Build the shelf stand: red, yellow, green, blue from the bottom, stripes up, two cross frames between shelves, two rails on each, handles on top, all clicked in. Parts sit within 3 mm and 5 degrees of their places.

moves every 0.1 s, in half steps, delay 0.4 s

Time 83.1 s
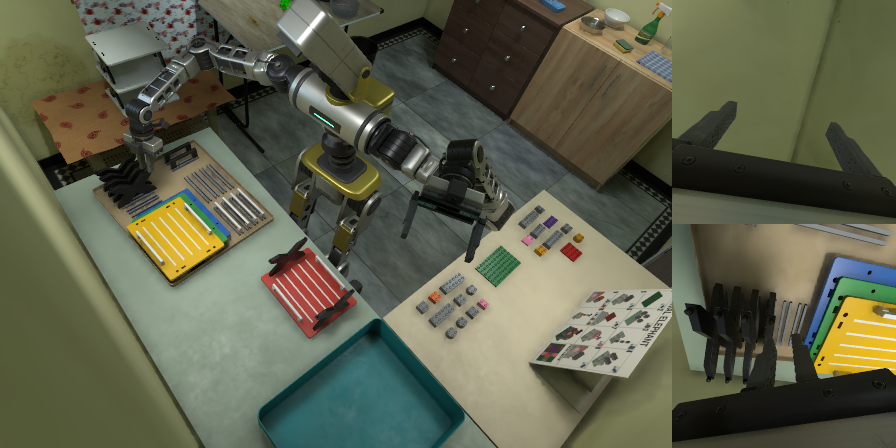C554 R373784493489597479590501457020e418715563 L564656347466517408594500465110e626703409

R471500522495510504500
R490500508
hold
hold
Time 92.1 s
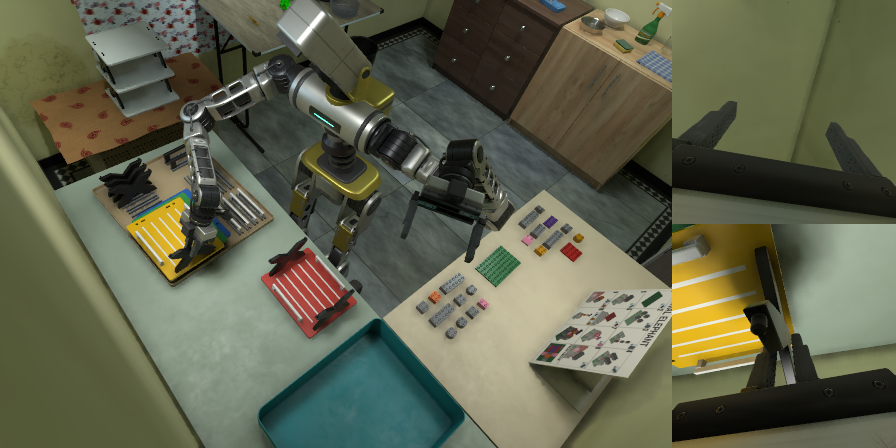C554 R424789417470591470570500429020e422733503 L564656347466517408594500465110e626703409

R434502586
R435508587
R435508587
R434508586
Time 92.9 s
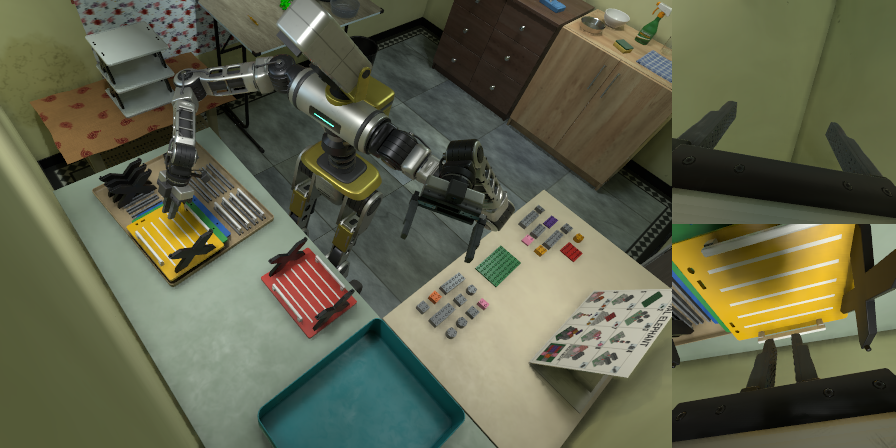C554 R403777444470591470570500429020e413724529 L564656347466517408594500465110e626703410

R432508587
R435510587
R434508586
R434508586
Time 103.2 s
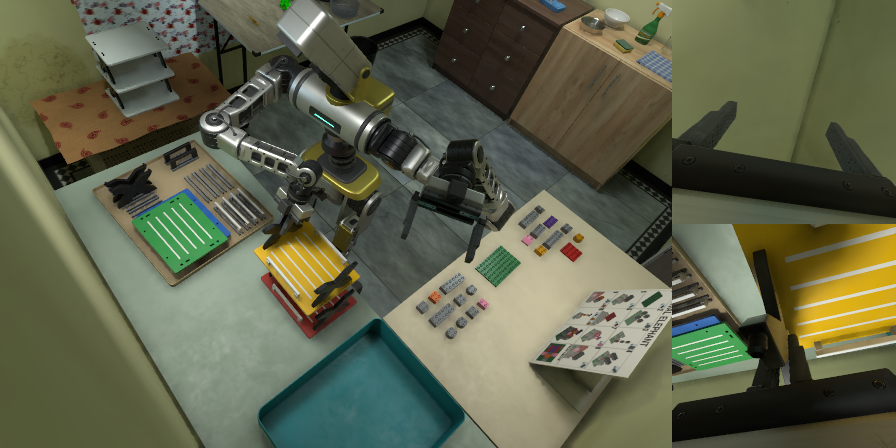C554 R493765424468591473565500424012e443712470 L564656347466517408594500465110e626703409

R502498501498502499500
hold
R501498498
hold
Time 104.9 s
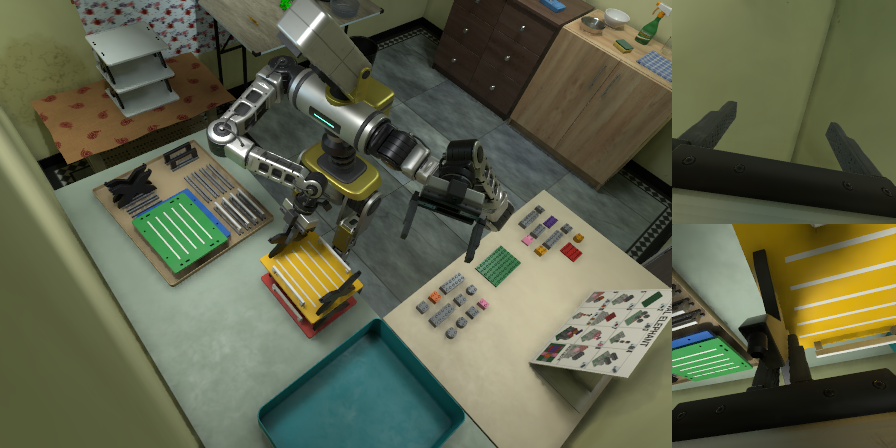C554 R496775423468591473565500424012e448717467 L564656347466517408594500465110e626703409

R500508500
R501506498
hold
R502502501
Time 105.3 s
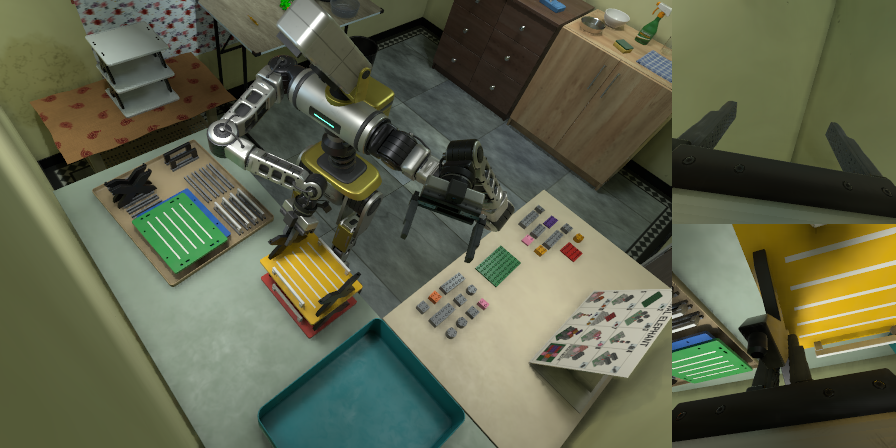C554 R496777423468591473565500424012e448718467 L564656347466517408594500465110e626703409

hold
hold
R500498500498500499500
hold
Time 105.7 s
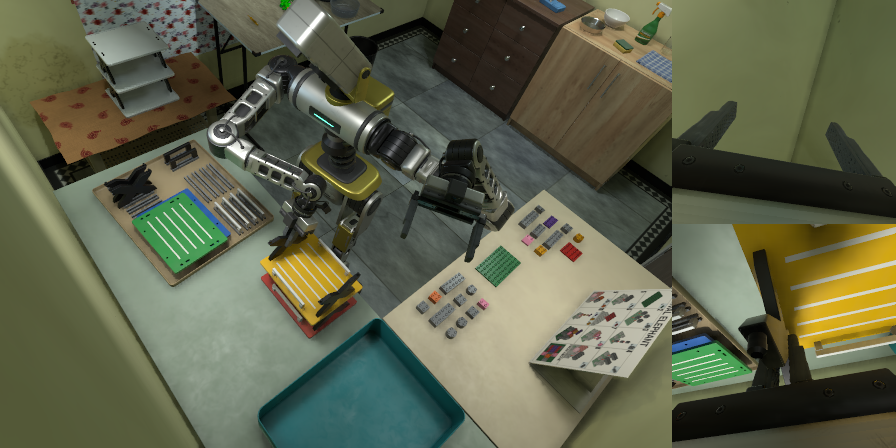C554 R496778423468591472565499424012e448719468 L564656347466517408594500465110e626703409

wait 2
R501500498500500500514
R501500498500500500512
R500500500
hold
R499492502
R500470500502500501500
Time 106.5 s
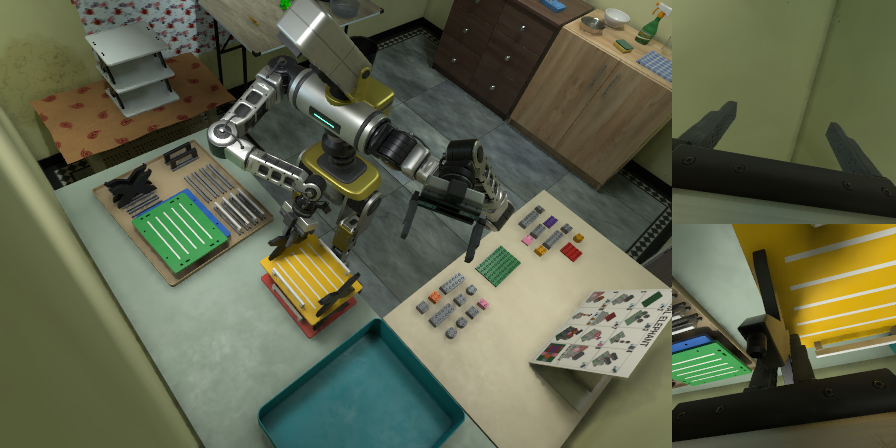C554 R496778423468591472565500424026e448719468 L564656347466517408594500465110e626703409

R499444502
R498418506
R488416521501494498500e475432509
R474440550508478491500e445438533
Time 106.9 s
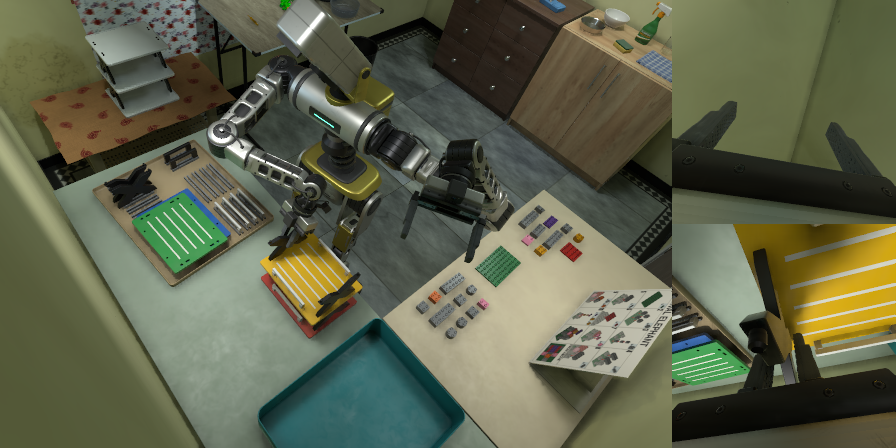C554 R495776423468591472565499424024e448718468 L564656347466517408594500465110e626703409

R462480571516460487500e419474561
R459526581525446483500
R461556584531436482500
R465566582535430483500e434550586
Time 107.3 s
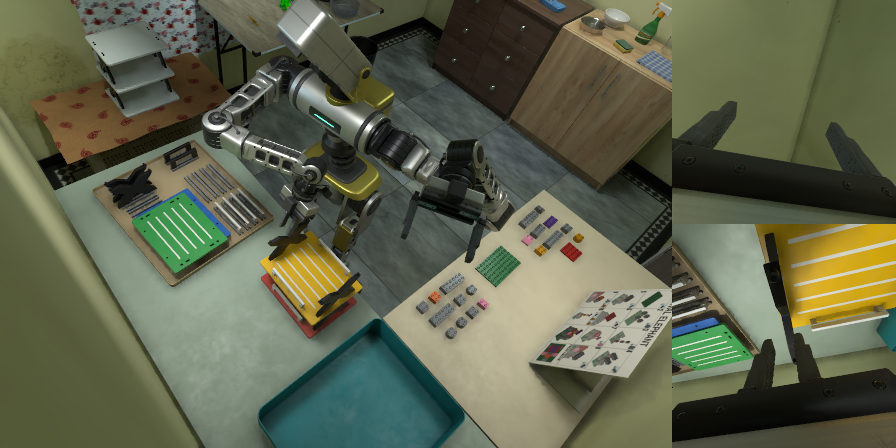C554 R494760426470591472568500426024e445709468 L564656347466517408594500465110e626703409

R465564578539428488500
R465562575540426493500
R461560573540426498500
R457558575540426505500
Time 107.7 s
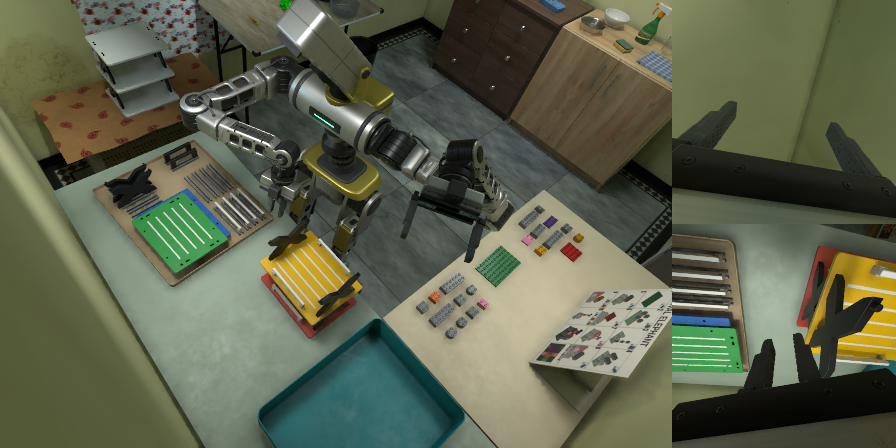C554 R486766443491598482592501460024e428709483 L564656347466517408594500465110e626703409

R455558576538426508500
R451562578536432512500
R448564578529440514500
R451562573522452514500
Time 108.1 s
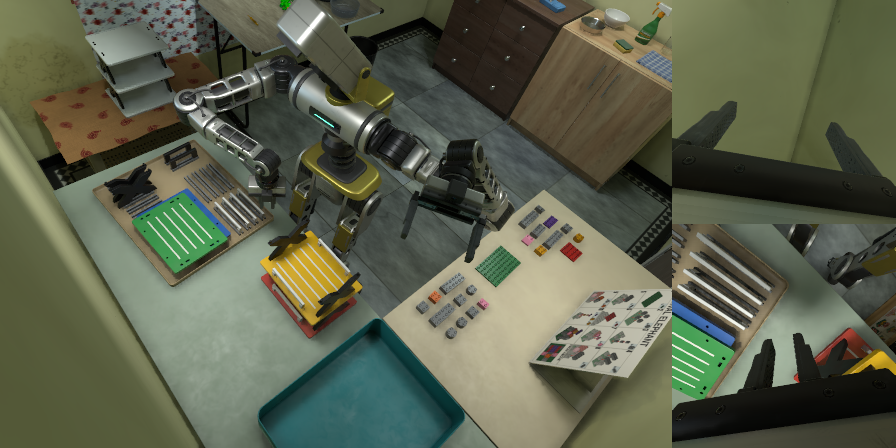C554 R478780459498600509599501513024e421716495 L564656347466517408594500465110e626703409

R458554563517464511500
R468540548512476508500e495506511
R480526530506486506500
R491510513
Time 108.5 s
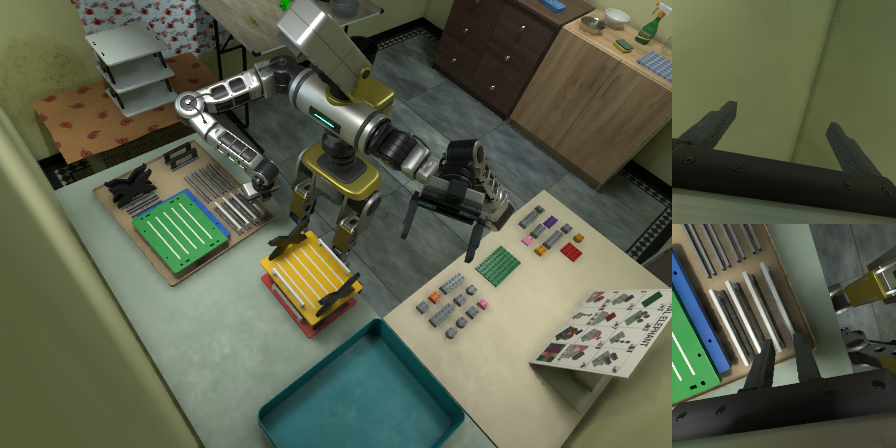C554 R467793476480594527582500558024e420720498 L564656347466517408594500465110e626703409

R498502503500498500500
hold
hold
R500514500
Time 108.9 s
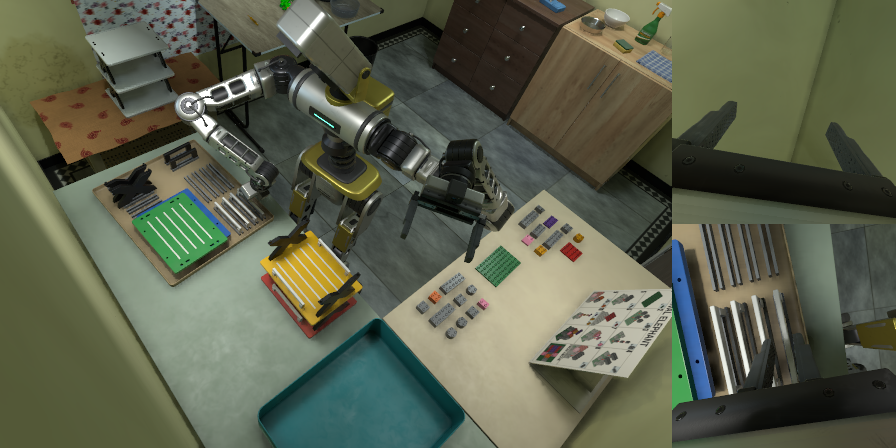C554 R461801485470591530571500570024e419722500 L564656347466517408594500465110e626703409

R499530502
R498538503
R499538502
R499536502
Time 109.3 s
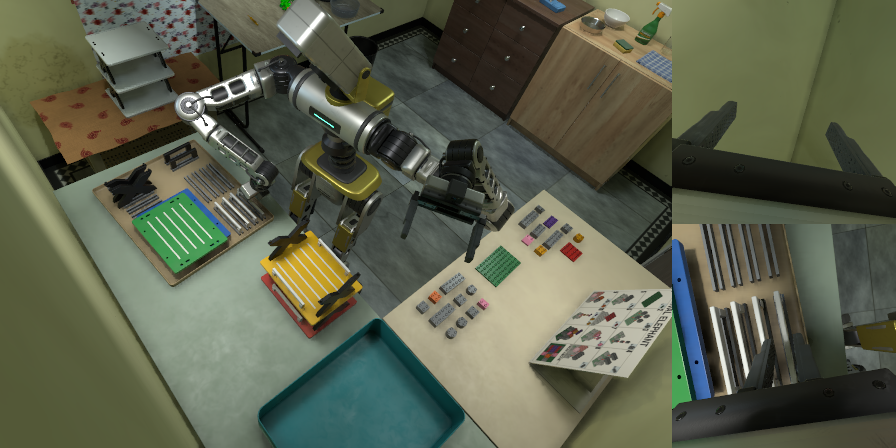C554 R461801485471591530571500570024e419722500 L564656347466517408594500465110e626703409

R499528502
R499516502
hold
hold
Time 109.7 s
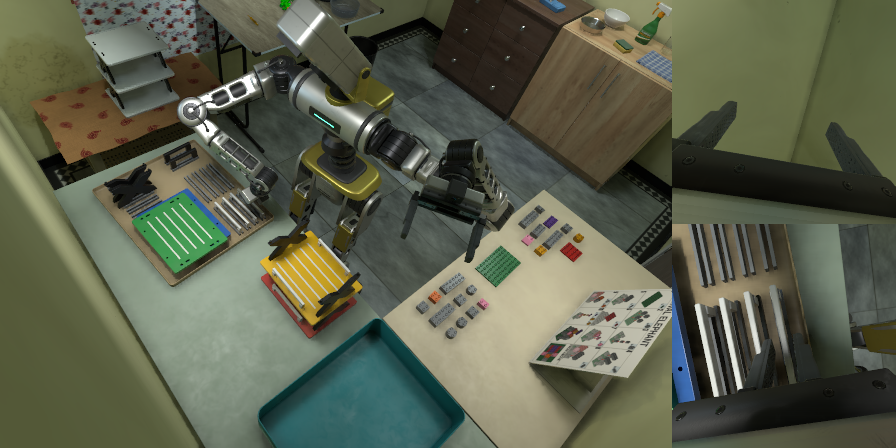C554 R461810485471591530571500570024e421727500 L564656347466517408594500465110e626703409

R500500500500500500476
hold
hold
hold
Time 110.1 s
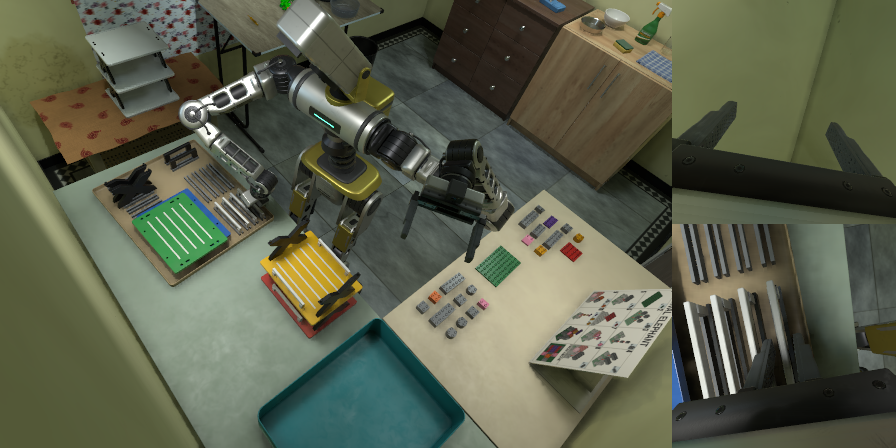C554 R460812486471591530571500570024e421728501 L564656347466517408594500465110e626703409

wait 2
R500476500
R499448497
R499424487
R499412476
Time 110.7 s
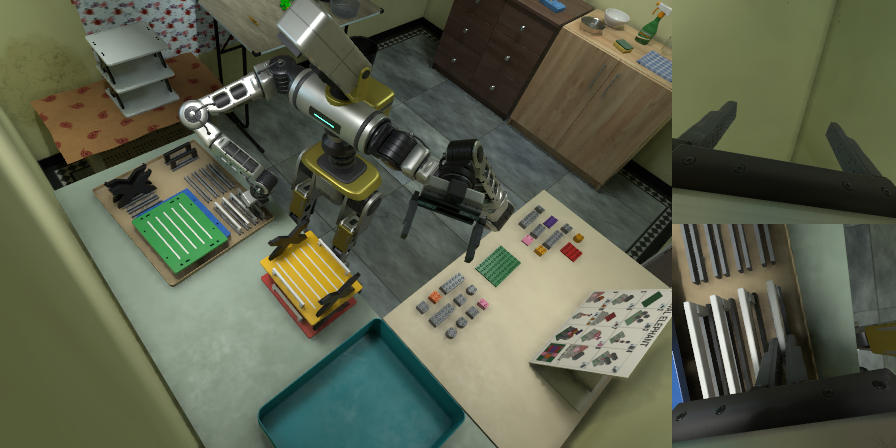C554 R460812486471591530571500570007e421728501 L564656347466517408594500465110e626703409

R497416455
R493430431e509452465
R492456408
R492478396
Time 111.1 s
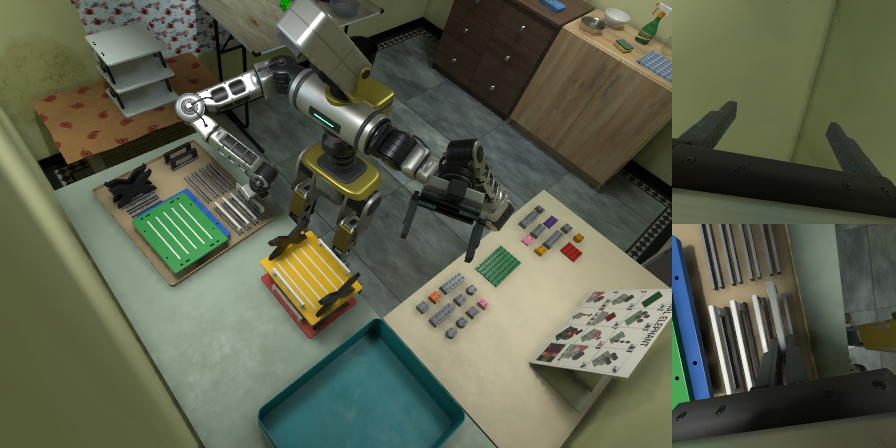C554 R460800484471591530571500570007e419723501 L564656347466517408594500465110e626703409

R491494394
R490502392
R487508393
R479508395
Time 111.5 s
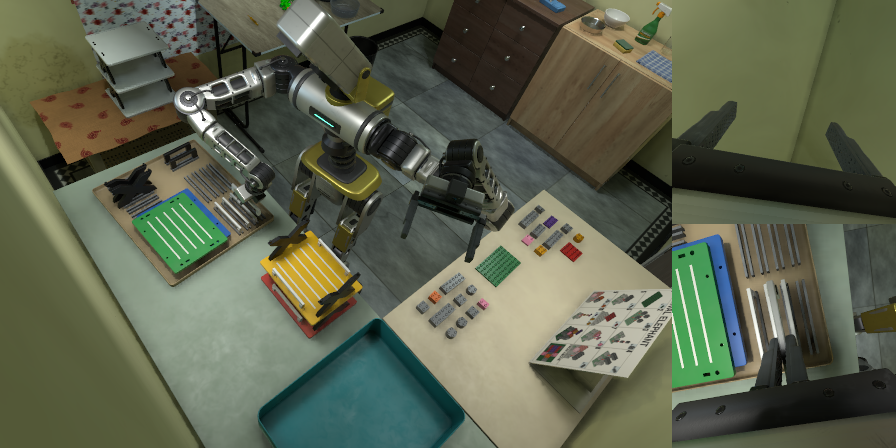C554 R459787465471591530571499570007e422714492 L564656347466517408594500465110e626703409

R463508401
R444508410
R425510429e525502476
R409510449499500502500e514500490
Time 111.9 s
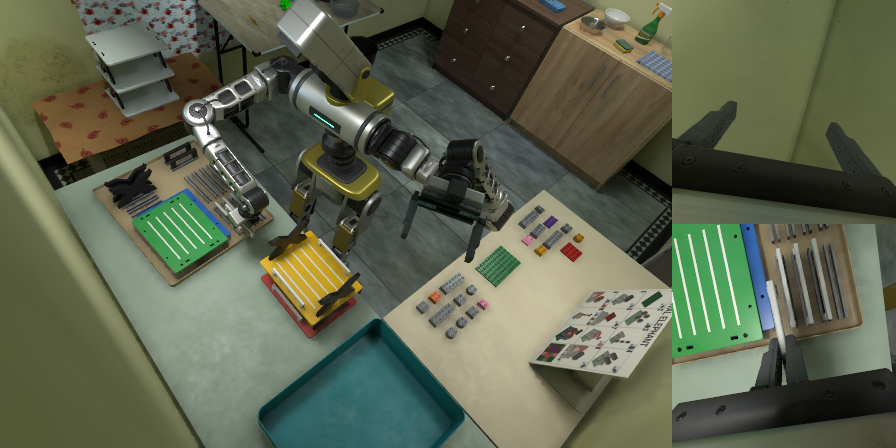C554 R457788445471591531571499570007e429715483 L564656347466517408594500465110e626703409

R396510472e500502500
R390510492
R389508508
R391506519
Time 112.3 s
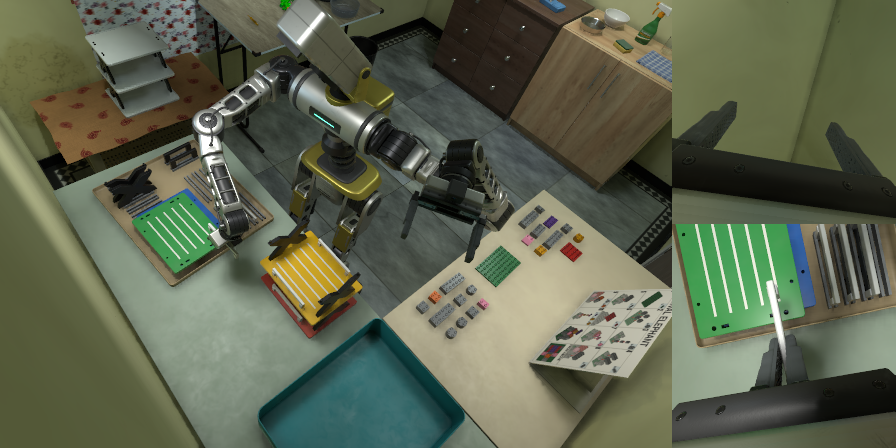C554 R444789428471591531571499570007e437716475 L564656347466517408594500465110e626703409

R394506523
R394506523
R396506522
R405506521
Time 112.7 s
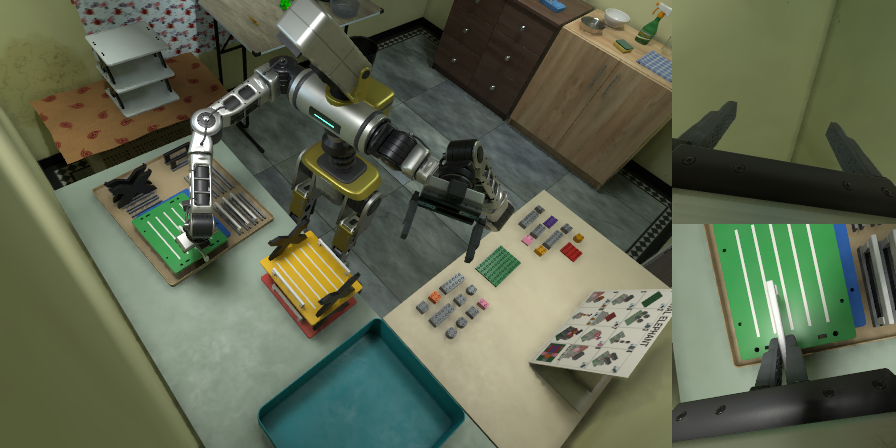C554 R421791426471591531572499570007e435717477 L564656347466517408594500465110e626703409

R427512516
R453518510
R479516503
hold
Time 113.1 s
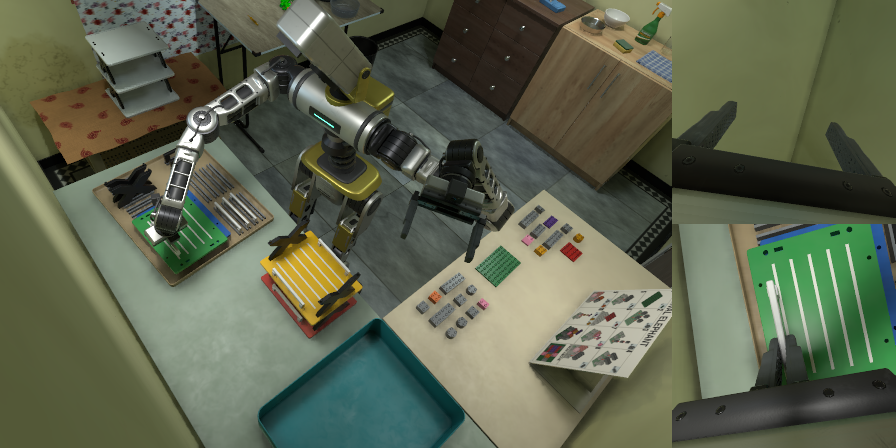C554 R399792431471591531572499570007e432719481 L564656347466517408594500465110e626703409

hold
hold
R500508500
R500518500
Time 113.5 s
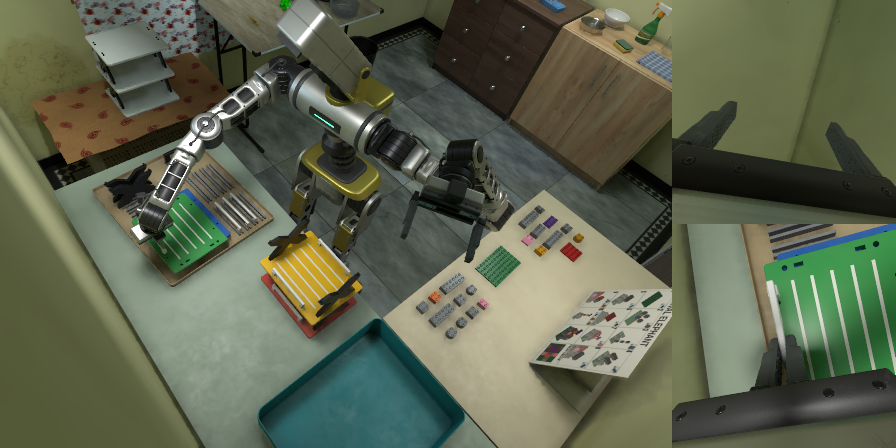C554 R390795433471591530571500570007e434723479 L564656347466517408594500465110e626703409

R501526498
R501524498
R501520498
R500516500
R500512500
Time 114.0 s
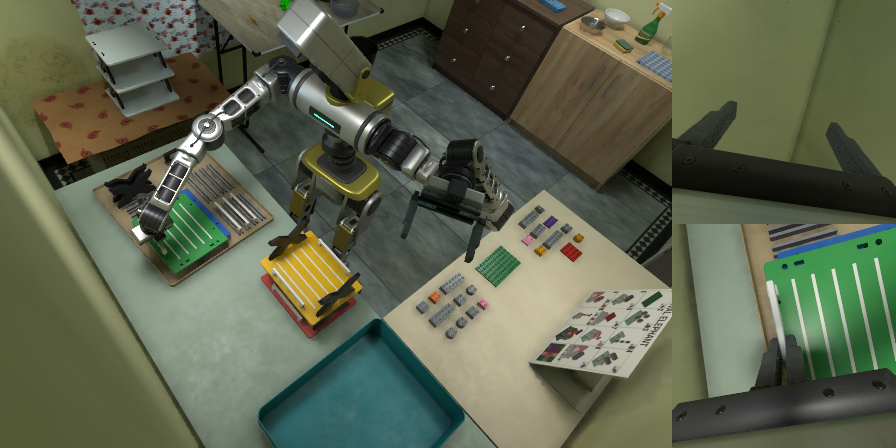C554 R390797433471591530571500570007e436724478 L564656347466517408594500465110e626703409

R500512500
R502510501
R502510501
R502506501
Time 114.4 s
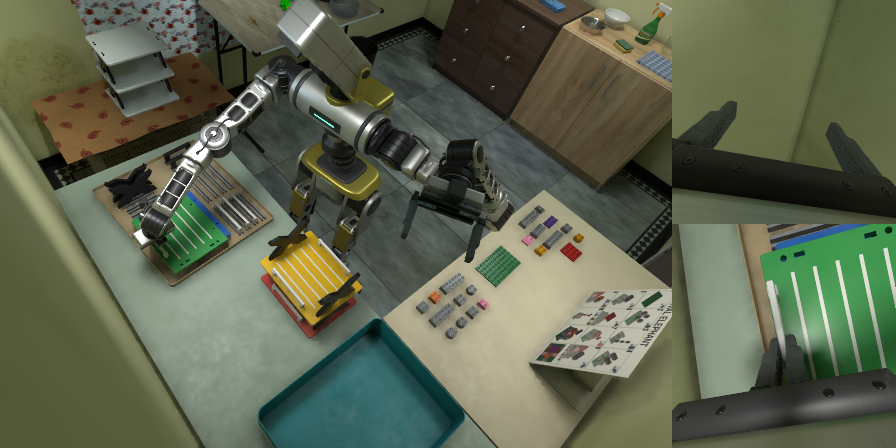C554 R390801433471591530571500570007e441728475 L564656347466517408594500465110e626703409

hold
hold
R500496500e486492510
R500492500e475486517
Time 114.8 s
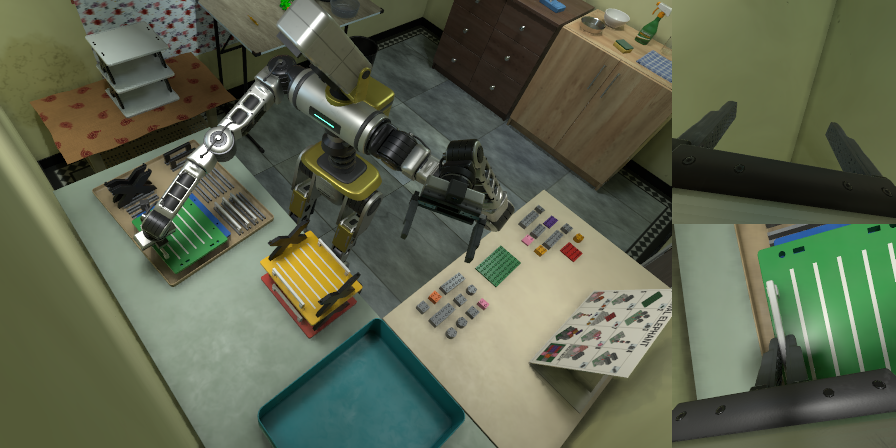C554 R391803433470591530571500570007e444730474 L564656347466517408594500465110e626703409

R499488502e473484516
R499488502e481486511
R500488500
R500488500
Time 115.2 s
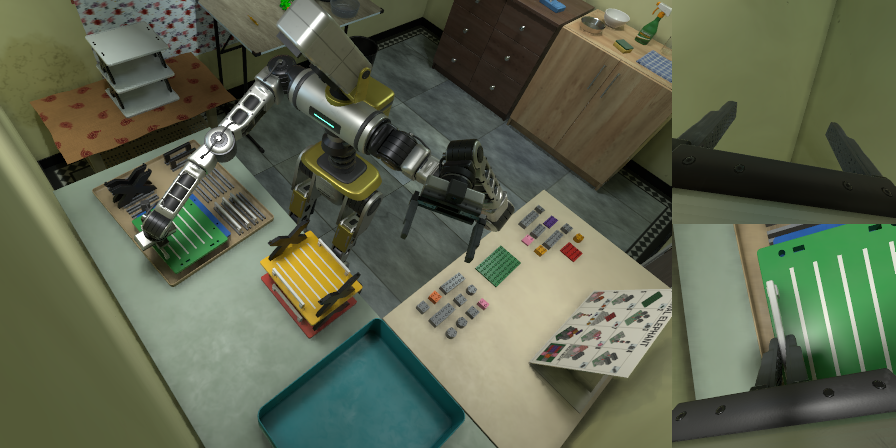C554 R391804433470591530571500570007e443729474 L564656347466517408594500465110e626703409

R500488500
R500490500
R500490500
R500490500
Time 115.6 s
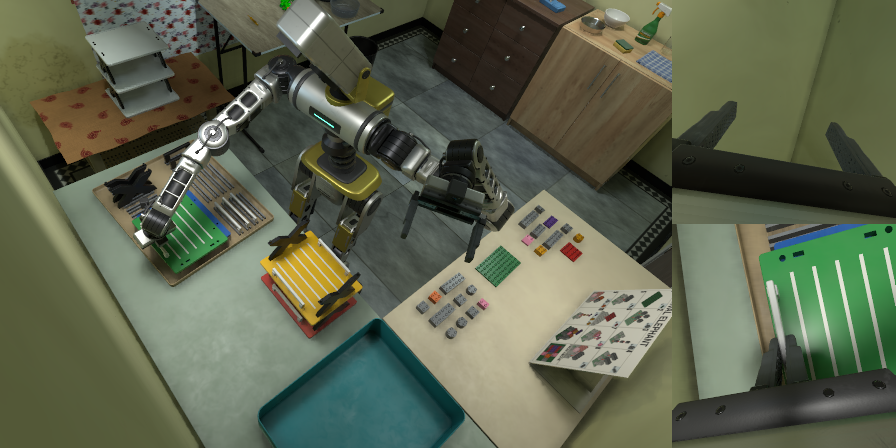C554 R391801433470591530571500570007e439727477 L564656347466517408594500465110e626703409

hold
R500498500
hold
hold
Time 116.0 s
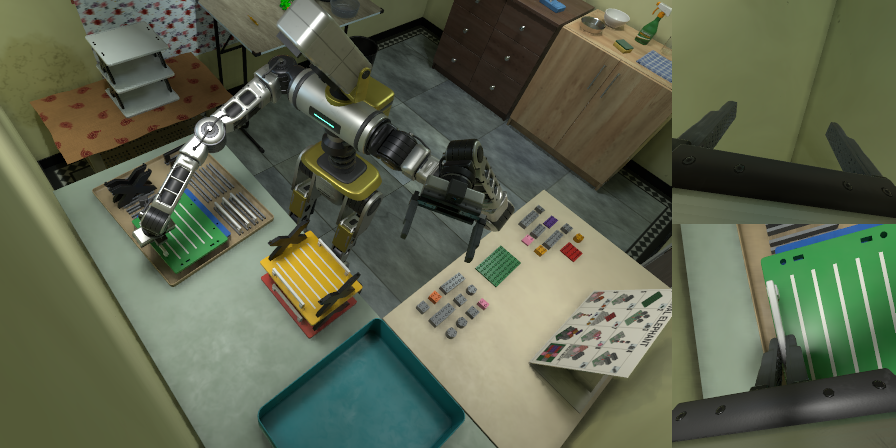C554 R391799433470591530571500570007e437725478 L564656347466517408594500465110e626703409

R500504500
R500510500
R500514500
R499514497
R501512498
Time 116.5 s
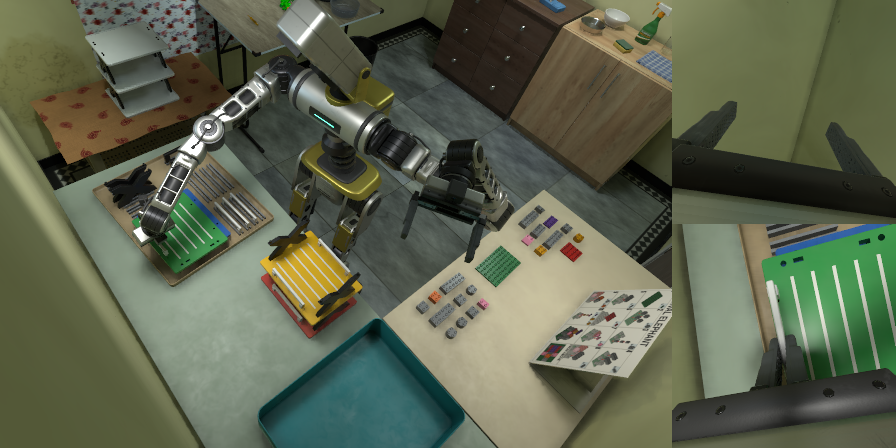C554 R391798433470591530571500570007e436724478 L564656347466517408594500465110e626703409

R500510500
R498508499
R500510500
R500510500
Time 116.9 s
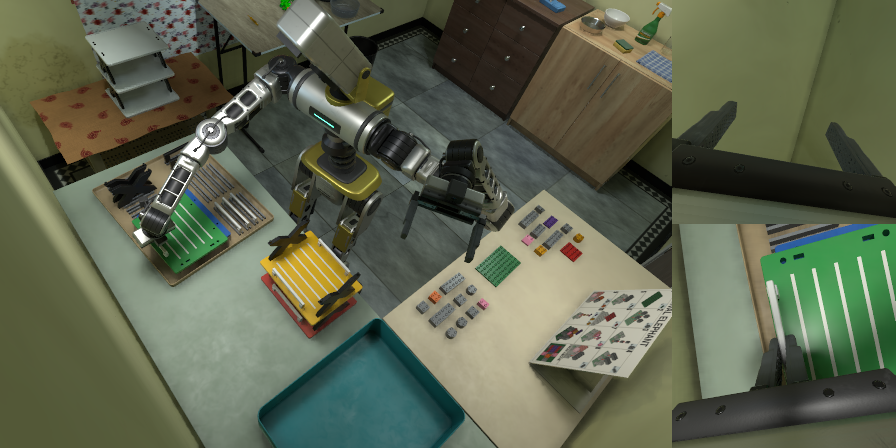C554 R391800433471591530571500570007e439726477 L564656347466517408594500465110e626703409

R500512500e530512487
R502510501e516508494
R502508504e494502506
R502508504e487500508
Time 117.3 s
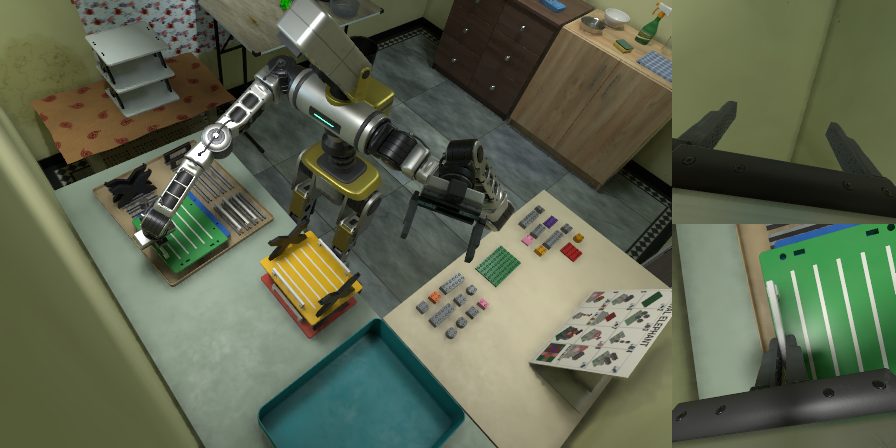C554 R391802433471591530571500570007e442728475 L564656347466517408594500465110e626703409

Re495502504
hold
hold
R500500500500500500500
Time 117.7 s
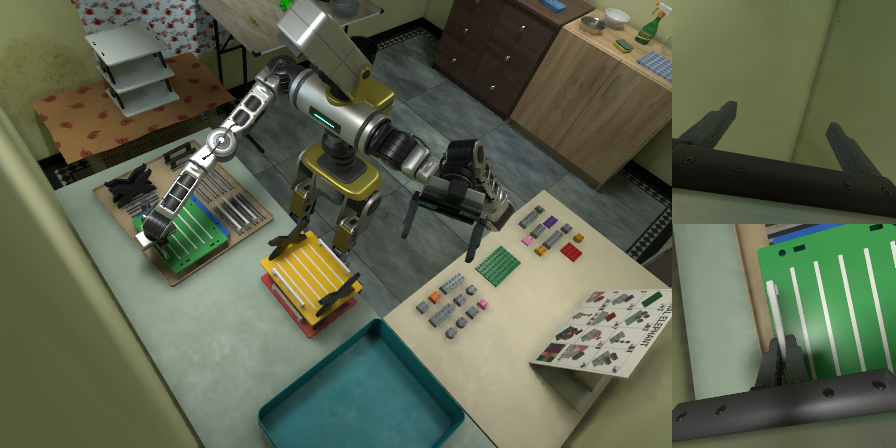C554 R391804433470591530571500570007e444730474 L564656347466517408594500465110e626703409

hold
hold
hold
R500500500500500500517
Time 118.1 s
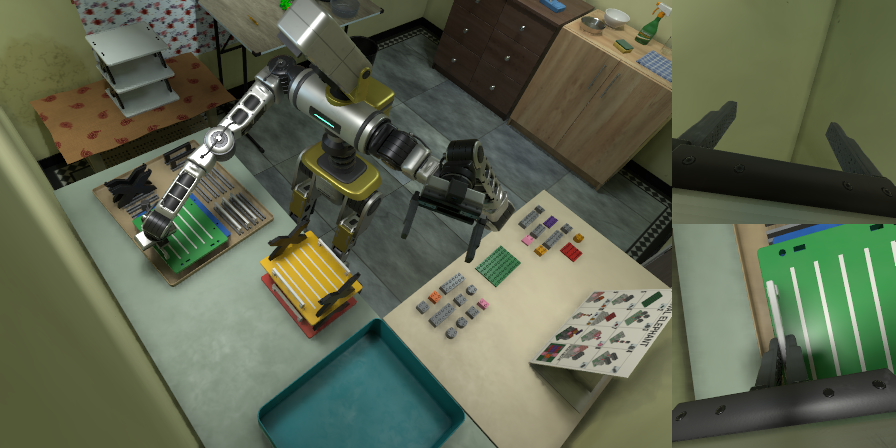C554 R391804433470591530571500570007e443730474 L564656347466517408594500465110e626703409

hold
hold
hold
hold
R500484500
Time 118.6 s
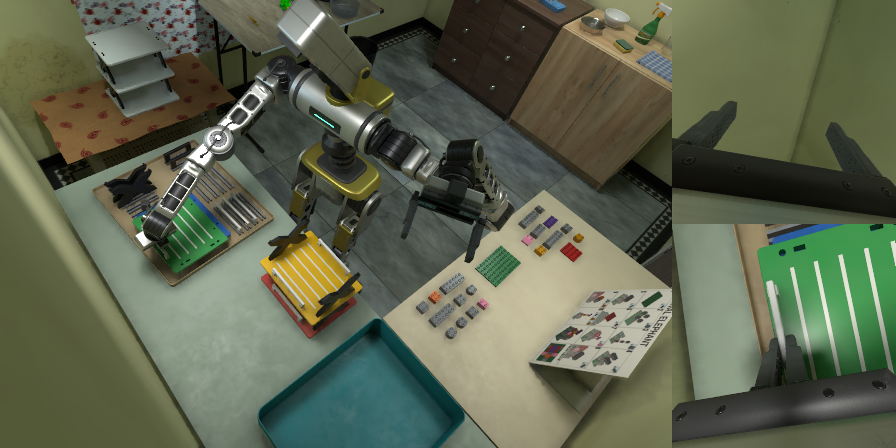C554 R391804433470591530571500570008e443729474 L564656347466517408594500465110e626703409

R500464500
R506450506
R519446515
R526444519
R542456530
